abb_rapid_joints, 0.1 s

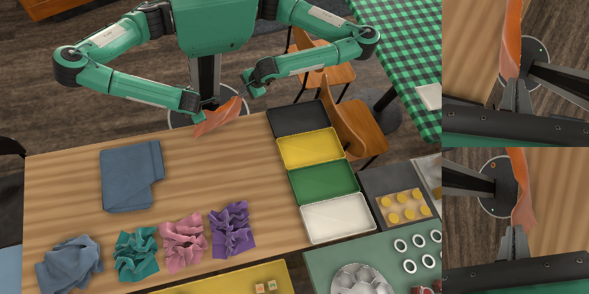R joints 117 43 -120 121 -54 67 -39, 414 -139 237, -33 21 -92, 93 24 -28, 3. L joints 98 40 -96 131 -73 68 13, 367 59 236, -21 -30 -93, -93 -23 28, 3. Torso joints 656. Base. Camera 1034 -239 1293, -39 13 -91, 25 97 3
T_ROB_R: MoveAbsJ [117.3,42.5,-120.1,121.2,-54.2,67.1,-39.2], vmax, fine, tool0;
T_ROB_R: g_MoveTo 2.6;
T_ROB_L: MoveAbsJ [98.3,39.7,-96.1,130.5,-73.1,67.8,13.4], vmax, fine, tool0;
T_ROB_L: g_MoveTo 2.6;
Set_torso [656.1];
Set_base [0.0,0.0,0.0];

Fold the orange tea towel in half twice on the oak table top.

T_ROB_R: MoveAbsJ [119.1,44.8,-122.5,126.3,-54.7,63.3,-30.4], vmax, fine, tool0;
T_ROB_R: g_MoveTo 3.2;
T_ROB_L: MoveAbsJ [96.4,40.2,-95.5,128.8,-69.4,70.3,3.4], vmax, fine, tool0;
T_ROB_L: g_MoveTo 3.2;
Set_torso [659.2];
Set_base [-0.1,0.0,0.0];
